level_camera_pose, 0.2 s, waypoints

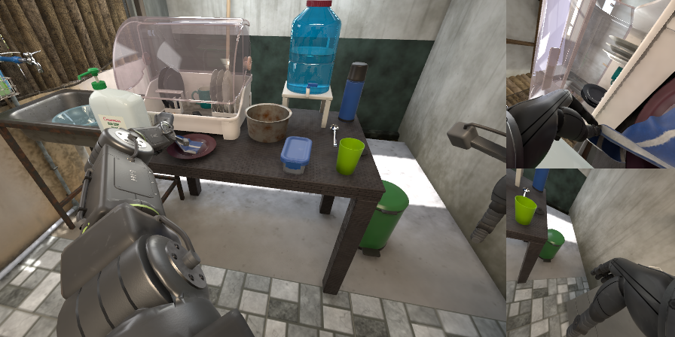R 333 250 218, 0 100 0, 83 0 56, 81, tips 13 -10 103, 18 89 104, 3 90 105, -11 90 102, -24 88 86. L -327 414 824, -30 69 66, -1 69 -72, 0, tips 11 -33 105, 14 -43 106, 6 -38 53, -8 -36 47, -18 -35 42. Camera 504, 0 60 80, 100 0 0
R583563304500600500583500556081t500500500i500500500m500500500r500500500l500500500 L418604456470569566499569428000t500500500i500500500m500500500r500500500l500500500

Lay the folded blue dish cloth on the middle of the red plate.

L418605454472570565499568426000t502485494i502514494r500501501l501501501
